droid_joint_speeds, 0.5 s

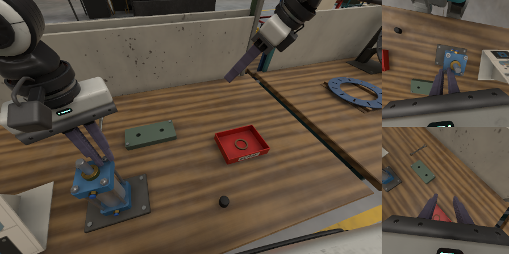R joints 123 57 -109 99 -69 67 -6, 539 -226 260, 35 35 -87, 70 -71 0, 50. L joints 111 39 -94 118 109 -91 -80, 365 135 192, 0 1 -100, -38 92 1, 12. Torso joints 365. Base. Camera 147 -16 493, 66 -14 -74, -20 -98 0

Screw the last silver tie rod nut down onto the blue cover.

[0.00, 0.00, 0.00, 0.00, 0.00, 0.00, 0.00, 0.61, -0.14, 0.01, 0.16, 0.01, -0.06, -0.10, -1.86, 1.00, 0.000, 0.000, 0.000, 0.000]
